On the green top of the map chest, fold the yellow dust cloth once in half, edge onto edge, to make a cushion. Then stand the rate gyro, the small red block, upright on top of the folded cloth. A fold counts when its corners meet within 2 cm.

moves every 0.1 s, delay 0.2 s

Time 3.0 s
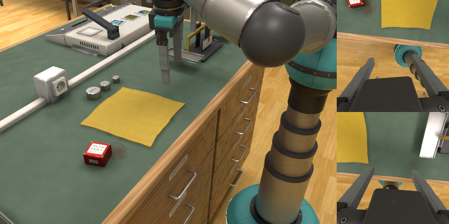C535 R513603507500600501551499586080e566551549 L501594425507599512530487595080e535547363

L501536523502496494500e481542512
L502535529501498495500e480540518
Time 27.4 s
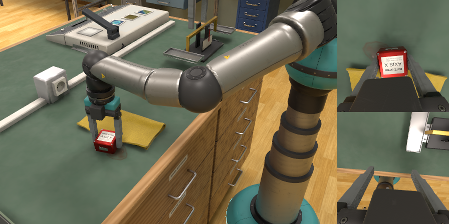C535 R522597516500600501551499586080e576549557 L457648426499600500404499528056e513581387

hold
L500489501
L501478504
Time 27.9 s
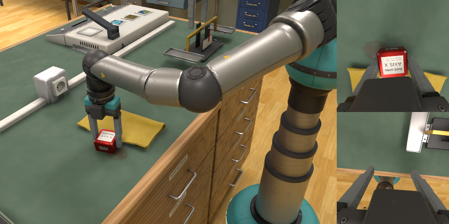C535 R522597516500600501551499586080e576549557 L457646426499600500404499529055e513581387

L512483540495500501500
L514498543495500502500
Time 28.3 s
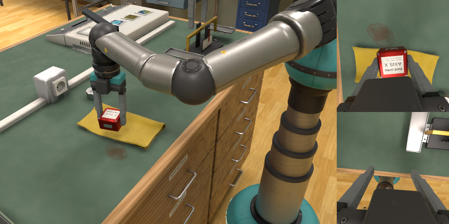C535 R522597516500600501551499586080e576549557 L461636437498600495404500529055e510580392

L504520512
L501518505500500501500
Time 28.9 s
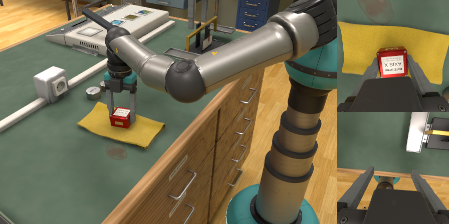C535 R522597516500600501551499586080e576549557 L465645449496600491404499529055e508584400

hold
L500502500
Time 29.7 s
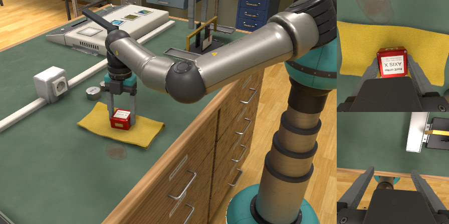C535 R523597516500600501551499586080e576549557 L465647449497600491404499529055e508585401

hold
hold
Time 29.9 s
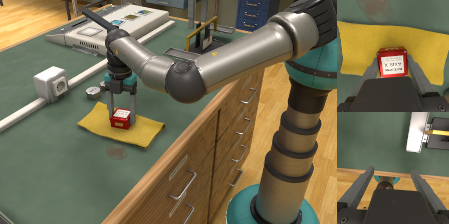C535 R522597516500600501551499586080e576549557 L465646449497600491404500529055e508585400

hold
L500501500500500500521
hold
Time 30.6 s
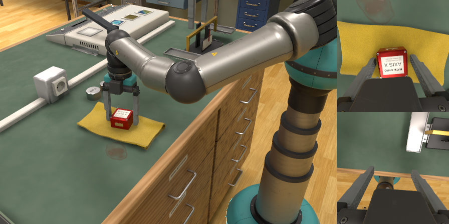C535 R522597516500600501551499586080e576549557 L465646449497600491404500529076e508585401

L500478500
L501468500
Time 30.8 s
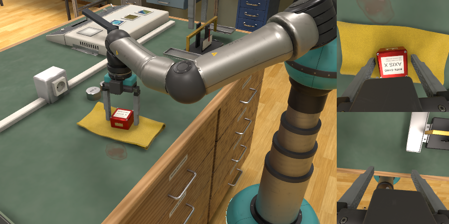C535 R522597516500600501551499586080e576549557 L465646449497600491404500529076e508585400

L501461501500500500503
L501458502
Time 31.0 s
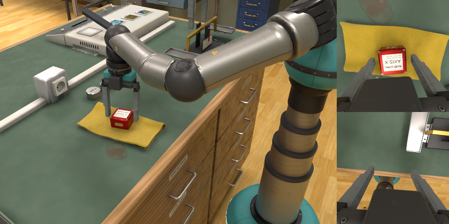C535 R522597516500600501551499586080e576549557 L465641449497600491404499529076e508583400

L501456503e494479503
L501464503e495478502
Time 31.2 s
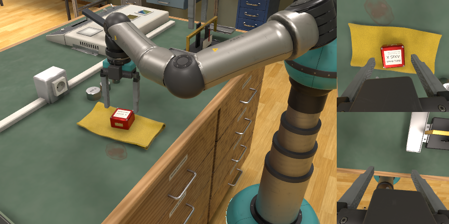C535 R522597516500600501551499586080e576549557 L465633449497600491404499529079e507581400

L501475501e497481500
L500487500
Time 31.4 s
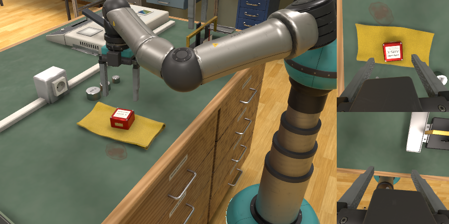C535 R522597516500600501551499586080e576549557 L465623450496600491404499529079e506576400

hold
hold
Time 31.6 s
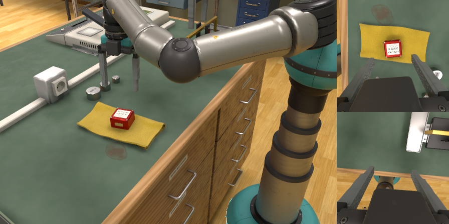C535 R522597516500600501551499586080e576549557 L466617450496600491404499529079e505572401

hold
hold
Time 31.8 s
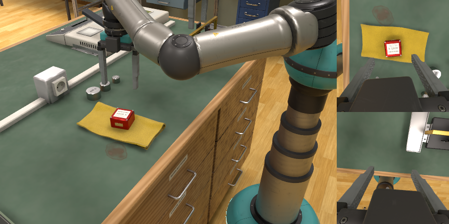C535 R522597516500600501551499586080e576549557 L466616450497600491404499529079e505571401

hold
hold
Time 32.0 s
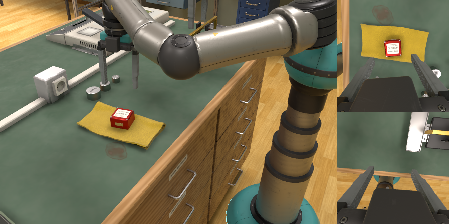C535 R522597516500600501551499586080e576549557 L466616450497600491404499529079e505571401

hold
hold
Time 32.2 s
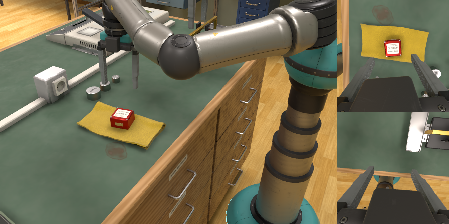C535 R522597516500600501551499586080e576549557 L466616450497600491404499529079e505571401

hold
hold
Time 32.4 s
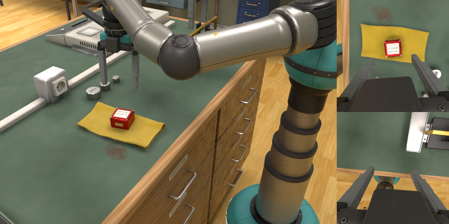C535 R522597516500600501551499586080e576549557 L466616450497600491404499529079e505571401

hold
hold
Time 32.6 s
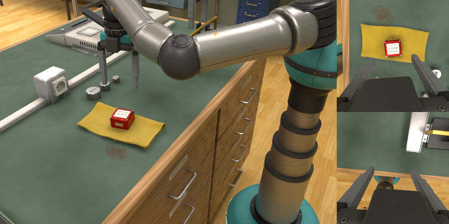C535 R522597516500600501551499586080e576549557 L466616450497600491404499529079e505571401

done
